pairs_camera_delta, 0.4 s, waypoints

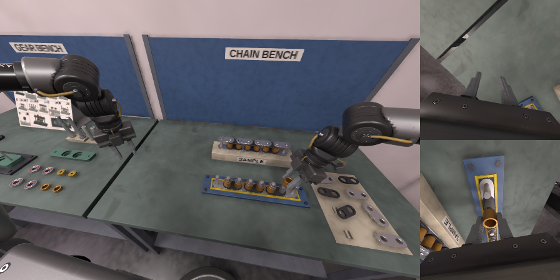R 296 155 527, -27 72 63, -1 66 -75, 29. L -318 51 536, 0 75 66, 86 -34 39, 39. Base. Camera 562, 0 -75 -66

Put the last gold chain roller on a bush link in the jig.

R: position x=+0 y=+2 z=+3 grip=-29 | L: position x=+0 y=+0 z=+0 | base forward=+0 left=+0 turn_left=+0.0
